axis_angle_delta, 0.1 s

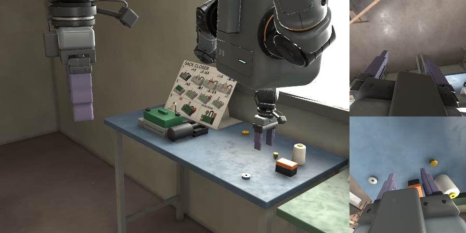R -213 -293 907, 0 0 -100, -93 -37 0, 62. L 541 374 1353, 0 0 -100, 0 -100 0, 94. Base. Camera 586 1011 1550, -29 -90 -33, -95 31 1

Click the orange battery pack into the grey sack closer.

right position: -2.6 4.4 -0.5; rotation: -0.01 0.00 1.00 2.4
left position: 0.0 0.0 0.0
base: 0.0 0.0 0.0
